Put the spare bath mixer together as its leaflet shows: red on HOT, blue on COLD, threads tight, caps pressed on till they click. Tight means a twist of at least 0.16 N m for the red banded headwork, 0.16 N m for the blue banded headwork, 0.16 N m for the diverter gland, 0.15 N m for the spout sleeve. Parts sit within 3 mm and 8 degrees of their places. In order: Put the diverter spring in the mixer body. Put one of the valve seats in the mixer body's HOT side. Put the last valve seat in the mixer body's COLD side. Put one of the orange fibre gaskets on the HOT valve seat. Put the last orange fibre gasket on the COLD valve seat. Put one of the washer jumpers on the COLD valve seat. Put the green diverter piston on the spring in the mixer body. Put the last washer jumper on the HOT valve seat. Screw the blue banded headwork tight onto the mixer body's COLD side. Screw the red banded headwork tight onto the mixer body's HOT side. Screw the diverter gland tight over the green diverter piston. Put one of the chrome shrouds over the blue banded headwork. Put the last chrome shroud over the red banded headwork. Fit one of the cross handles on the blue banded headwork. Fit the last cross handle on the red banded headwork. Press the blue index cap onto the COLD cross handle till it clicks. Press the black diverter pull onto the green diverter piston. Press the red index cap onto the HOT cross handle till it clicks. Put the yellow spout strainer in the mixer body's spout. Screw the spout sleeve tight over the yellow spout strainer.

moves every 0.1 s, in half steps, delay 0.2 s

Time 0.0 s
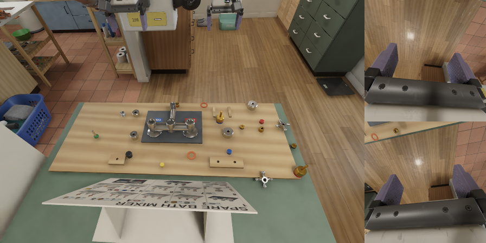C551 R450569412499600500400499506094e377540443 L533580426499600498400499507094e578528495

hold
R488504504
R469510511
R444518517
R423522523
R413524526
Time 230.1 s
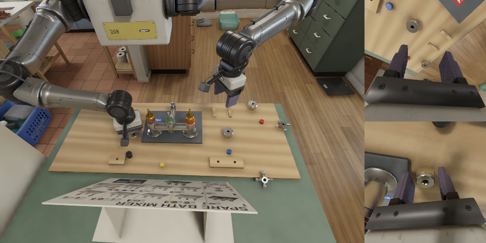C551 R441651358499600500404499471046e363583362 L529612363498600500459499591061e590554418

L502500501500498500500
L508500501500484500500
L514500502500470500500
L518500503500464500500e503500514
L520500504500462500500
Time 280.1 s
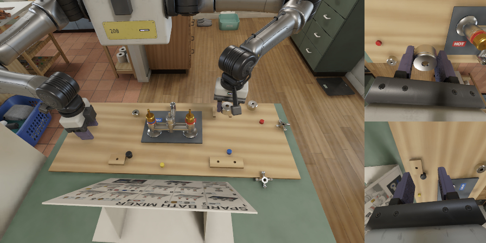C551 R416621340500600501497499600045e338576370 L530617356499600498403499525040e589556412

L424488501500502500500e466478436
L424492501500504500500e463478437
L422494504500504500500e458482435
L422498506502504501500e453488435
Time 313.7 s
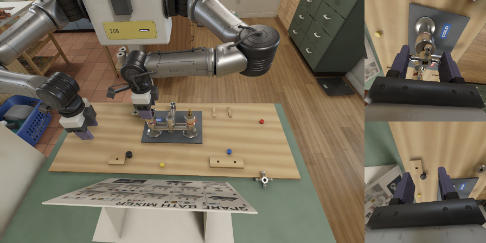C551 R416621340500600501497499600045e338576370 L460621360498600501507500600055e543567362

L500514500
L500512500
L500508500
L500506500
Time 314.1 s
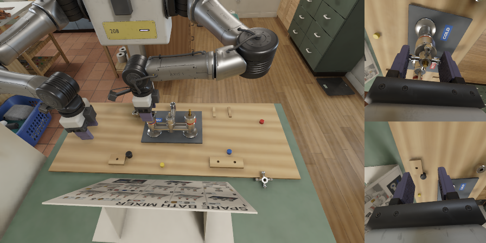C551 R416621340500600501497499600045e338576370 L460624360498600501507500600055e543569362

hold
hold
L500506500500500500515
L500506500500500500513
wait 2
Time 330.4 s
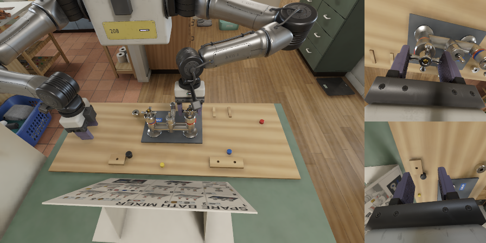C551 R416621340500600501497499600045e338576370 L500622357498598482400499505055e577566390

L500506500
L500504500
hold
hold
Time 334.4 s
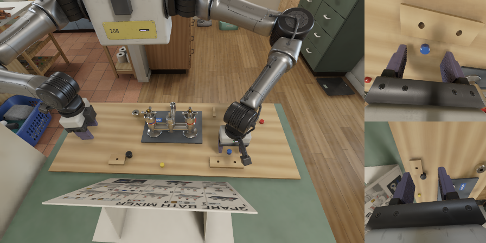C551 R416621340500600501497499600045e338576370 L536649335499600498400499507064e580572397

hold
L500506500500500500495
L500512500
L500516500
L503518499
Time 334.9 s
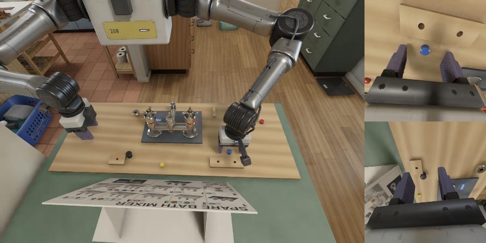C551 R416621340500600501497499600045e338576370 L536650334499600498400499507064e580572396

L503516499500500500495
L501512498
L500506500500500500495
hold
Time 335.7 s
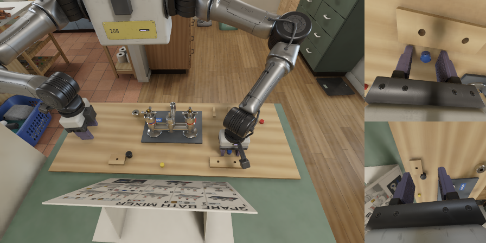C551 R416621340500600501497499600045e338576370 L537655334499600498400499507044e579574396

L500500500500500500495
hold
L500500500500500500497
L500500500
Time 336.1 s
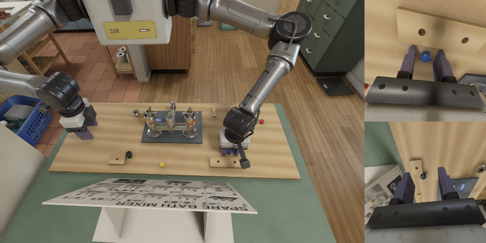C551 R416621340500600501497499600045e338576370 L537655334499600498400499507034e579574396

L500500500500500500497
hold
L500500500500500500497
hold
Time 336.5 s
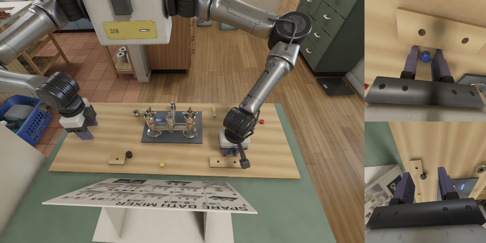C551 R416621340500600501497499600045e338576370 L537655334499600498400499507028e579574396

L500500500500500500497
hold
L500500500500500500497
hold
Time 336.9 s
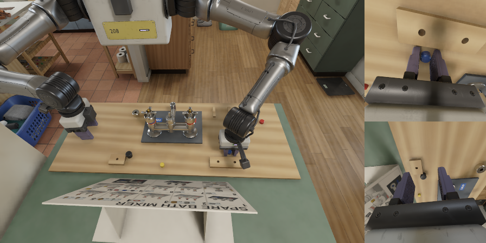C551 R416621340500600501497499600045e338576370 L537655334499600498400499507022e579574396

L500500500500500500497
hold
hold
hold
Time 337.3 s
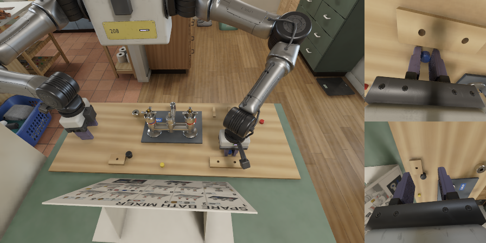C551 R416621340500600501497499600045e338576370 L537655334499600498400499507019e579574396

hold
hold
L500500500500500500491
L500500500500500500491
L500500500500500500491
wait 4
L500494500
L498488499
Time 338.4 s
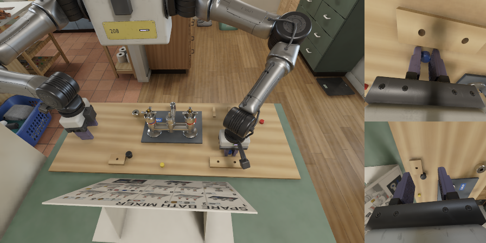C551 R416621340500600501497499600045e338576370 L537655334499600498400499507018e579574396

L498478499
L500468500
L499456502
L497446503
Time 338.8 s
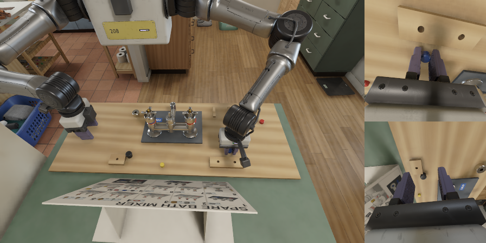C551 R416621340500600501497499600045e338576370 L536651334499600498400499507018e580573396

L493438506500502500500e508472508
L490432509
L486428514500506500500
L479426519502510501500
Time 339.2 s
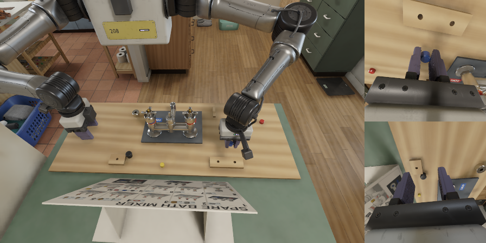C551 R416621340500600501497499600045e338576370 L535639335499600498400500508018e582568398

L468430524502512501500
L460438524500512500500
L452448527500514500500
L446456531502514501500
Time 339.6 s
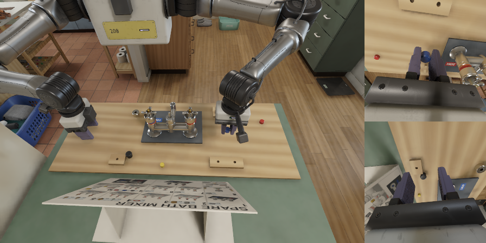C551 R416621340500600501497499600045e338576370 L530623340499600498401499515018e583564401

L439466533502510501500
L434476533500506500500e484488470
L430484533e478488465
L427488530e472492458
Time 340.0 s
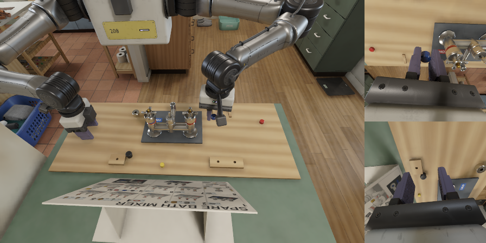C551 R416621340500600501497499600045e338576370 L517615346499600498403499523018e582561398

L423490529
L422492526
L421494523500504500500
L421496519500506500500
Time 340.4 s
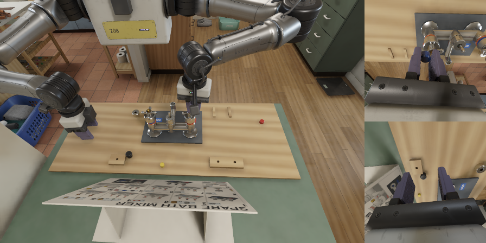C551 R416621340500600501497499600045e338576370 L501612353499600498403500524018e576559389

L421496513502510501500e440492442
L420494510502512501500
L423496507500514500500
L426500506499514502500
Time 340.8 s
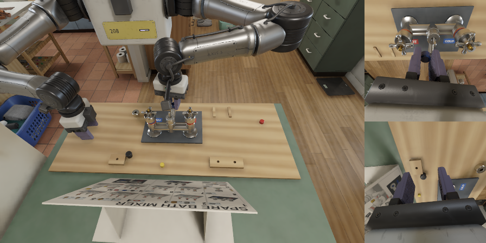C551 R416621340500600501497499600045e338576370 L484611357499600499404500529018e565559376

L434504507499514502500
L445506507500510500500
L456508506500506500500
L466508503
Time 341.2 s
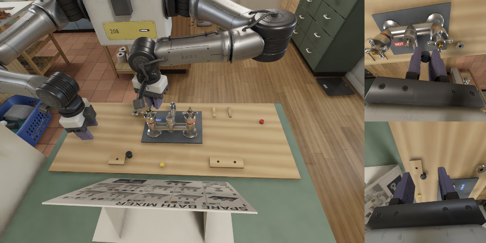C551 R416621340500600501497499600045e338576370 L468611358499600499408499539018e551559366

L478508502
L488510502
hold
L499502502
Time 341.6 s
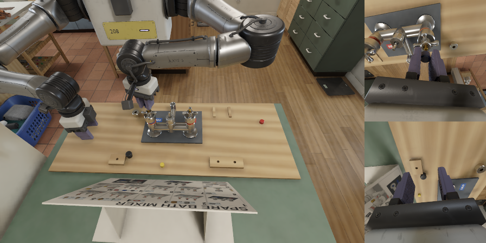C551 R416621340500600501497499600045e338576370 L462613359499600499408499540018e543560362

hold
hold
L500506500
L502512501
L502514501
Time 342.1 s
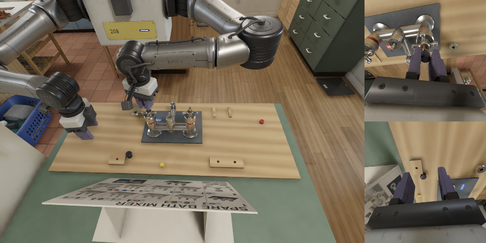C551 R416621340500600501497499600045e338576370 L461614359499600499408499540018e543561361

L500512500
L500510500
L500506500
hold
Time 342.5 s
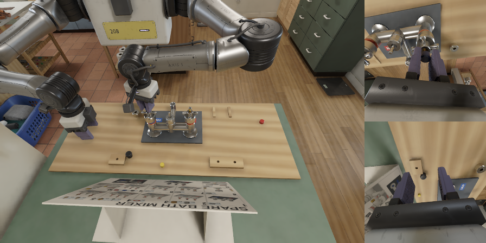C551 R416621340500600501497499600045e338576370 L462616359499600499408499540018e543562361

L500502500
hold
hold
L500502500
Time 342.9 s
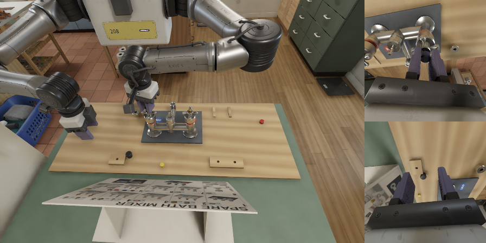C551 R416621340500600501497499600045e338576370 L462617359499600499408499540018e543563361

L500504500
L500506500
L500508500
L500510500
L502512501
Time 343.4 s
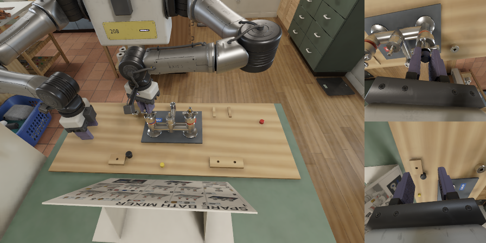C551 R416621340500600501497499600045e338576370 L462618359499600499408499540018e543563361

L500508500
L502506501
L502508501
hold
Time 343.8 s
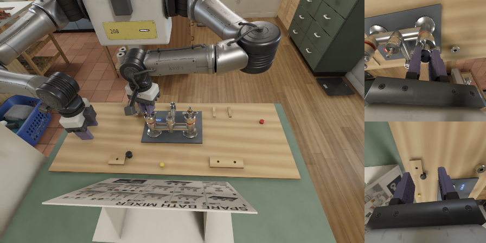C551 R416621340500600501497499600045e338576370 L462619359499600499408499540018e543564362

hold
hold
L500508500
L500510500
L500512500
L500514500
L500516500
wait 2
L500512500e498498499
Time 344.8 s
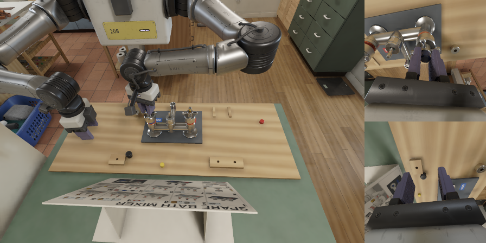C551 R416621340500600501497499600045e338576370 L462619359498600499408499540018e543565362

L500508500
L500504500
L500502500
hold
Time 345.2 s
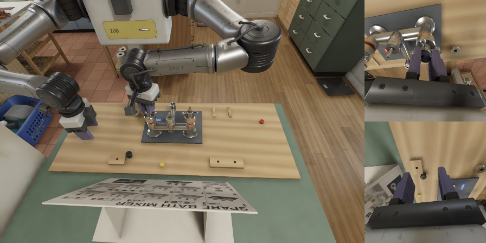C551 R416621340500600501497499600045e338576370 L462619359499600499408499540018e543564361

hold
L500502500500500500509
hold
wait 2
L500500500
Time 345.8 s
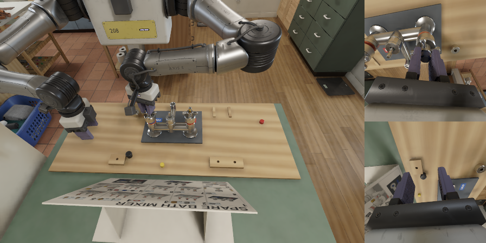C551 R416621340500600501497499600045e338576370 L462619359498600499408499540018e543564362

L500498500500500500509
L500496500
L500492500
hold
L500492500
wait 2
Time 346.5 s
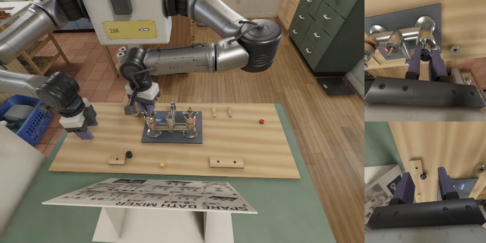C551 R416621340500600501497499600045e338576370 L462619359498600499408499540019e543563362

hold
R500500500500500500495 L500498500500500500514
hold
hold
R500500500500500500505
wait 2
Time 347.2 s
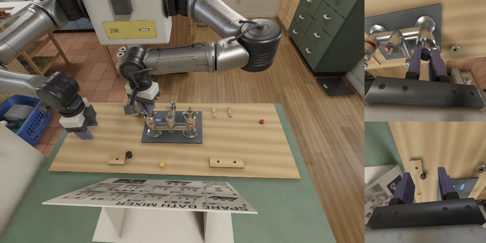C551 R416621340500600501497499600042e338576370 L462618359498600499408499540021e543563362

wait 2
L500498500
L500490500
L505484498
L516482498
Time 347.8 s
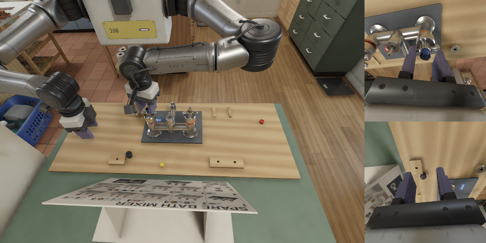C551 R416621340500600501497499600040e338576370 L462618359498600499408499540033e543563362

L532482500
L548486499
L564490498
L574490500
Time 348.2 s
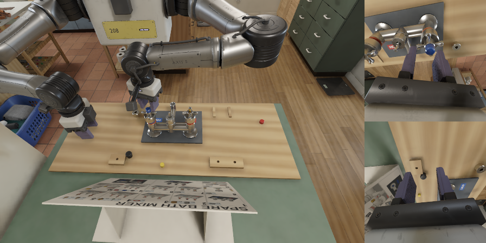C551 R416621340500600501497499600040e338576370 L465614359498600499409499540033e547561363

L582488502500498500500
L589490505501496498500
L591496505501494498500
L589500505500492500500
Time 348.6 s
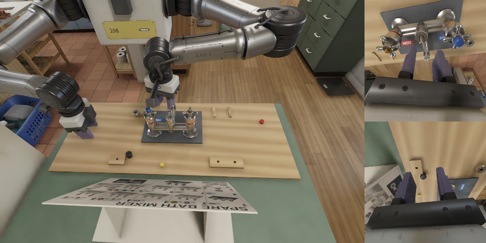C551 R416621340500600501497499600040e338576370 L481612359498600498408499540033e561559374

Re501500498 L590504503500490500500e565496579
L592504504501490498500
R505500498 L593504506501490498500
R510502496 L592506508500490500500
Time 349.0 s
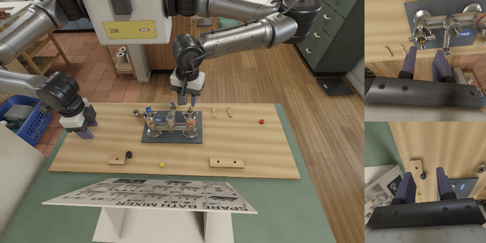C551 R416621340500600501497499600040e337576370 L501611360498600498406499534033e577559390

R519504495 L591510510500490500500
R525506493 L592514513500490500500
R532508492 L592518513500490500500
R538512492500498500500 L591522510501490498500
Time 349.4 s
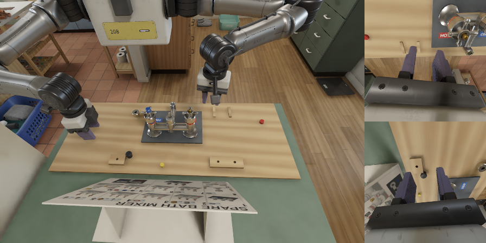C551 R418621339500600501497499600040e340576369 L521613362498600499404499527033e588560409

R542516492500496500500 L589526509501490498500
R546522489500496500500 L589532509498492499500
R546526489500494500500 L589540511498492499500
R545530491500494500500 L586544512500494500500
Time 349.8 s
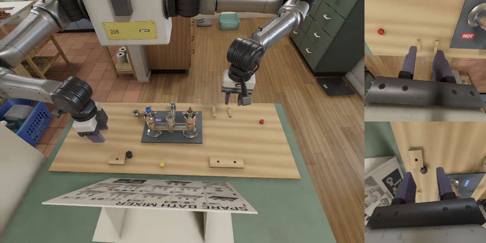C551 R426623338500600501496499600040e347578366 L541617364499600499402499520033e593562427

R541534491500494500500 L578546511500496500500
R537538494498494499500 L572552510
R532540496498494499500 L565558510
R528544496500496500500 L556562511
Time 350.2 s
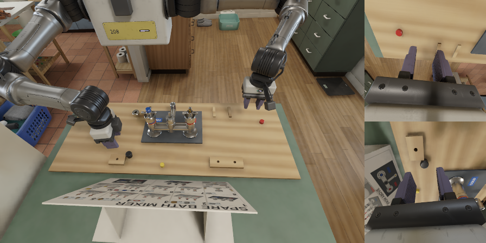C551 R435630335500600501491499600040e357581363 L559627367499600499401499516033e595562439

R521544496 L546558509
R514540497 L534552506
R508534497 L524544504
R505528498 L516538502
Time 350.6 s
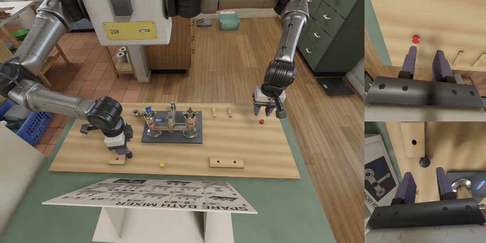C551 R442639335500600501488499599040e363586362 L572640369499600499401499516033e595562442

R503520497 L511528500
R501516498 L506520500
R500510500 L504512502
hold
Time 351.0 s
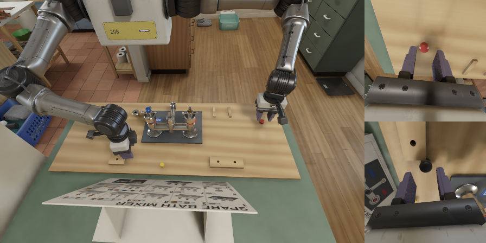C551 R443646334500600501488499599040e365589363 L576648369499600498401499516033e595563440

hold
hold
hold
hold
R499508502 L500506500
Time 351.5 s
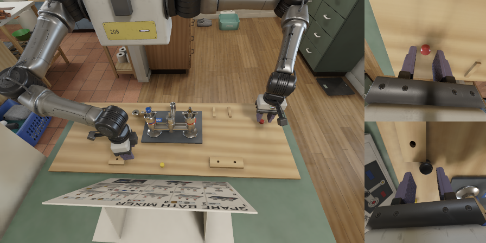C551 R443647334500600501488499599040e366590363 L577650370499600498401499516033e595563440

R500516504 L499514502
R500520504 L499518502
R499520502 L500518500
R500518500 L501514498
R500514500 L501510498
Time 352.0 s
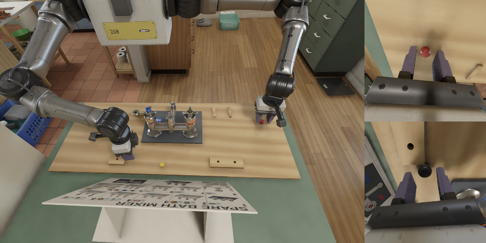C551 R443650335500600501488499599040e366591363 L576652370499600498401499516033e595564439

R500512500 L500508500
R499510502
L500502500
hold
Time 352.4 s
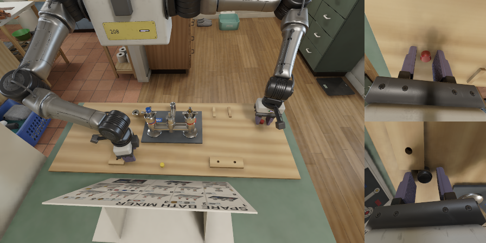C551 R443653335500600501488499599040e366593364 L577655369499600498401499516033e594564437

L500500500
hold
R500500500500500500497 L500500500500500500497
R500500500500500500496 L500500500500500500496
R501500498500500500508 L500500500500500500508
hold
R500500500 L500500500500500500508
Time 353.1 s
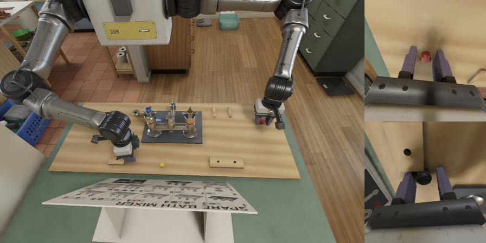C551 R443654335500600501488499599040e366593364 L577655369499600498401499516033e594564437

R500500500500500500497 L500500500500500500497
hold
hold
R500500500500500500508 L500500500500500500497
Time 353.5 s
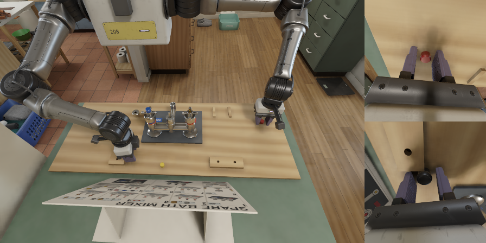C551 R443654335500600501488499599038e366593364 L576655369499600498401499516031e594564437

hold
R499500502500500500497 L500500500500500500497
hold
R500500500 L500500500500500500497
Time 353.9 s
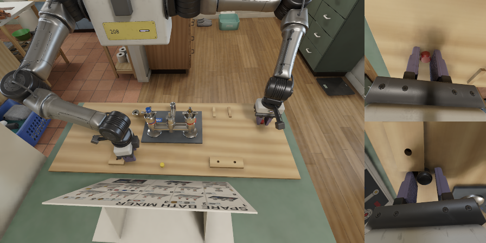C551 R443654335500600501488499599037e366593364 L576655369499600498401499516023e594564437

hold
R500500500500500500497
hold
R500500500500500500497
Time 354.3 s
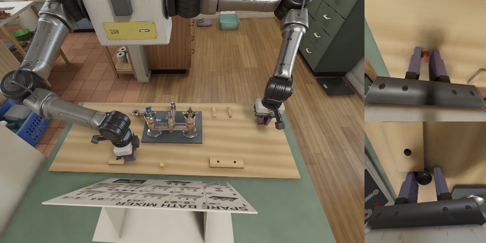C551 R443654335500600501488499599032e366593364 L576655369499600498401499516019e594564437

hold
R500500500500500500497
hold
hold
hold
